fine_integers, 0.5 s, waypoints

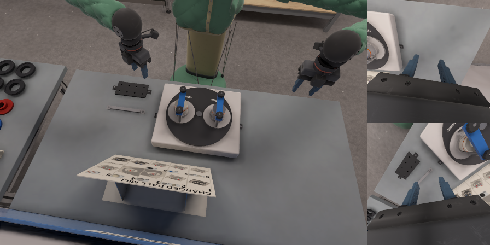R 654 -118 264, 0 0 -100, 44 90 0, 50. L 564 494 263, 0 0 -100, 1 100 0, 50. Base. Camera 1129 196 903, -43 -12 -89, -28 96 0
65408,-11819,26366,7107,30600,-9,4973,56439,49447,26290,130,31394,-14,4973,0,0,0

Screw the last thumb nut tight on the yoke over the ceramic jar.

65428,-11865,26218,7099,30599,-11,4973,56424,49495,26193,128,31393,-21,4973,0,-9,-4
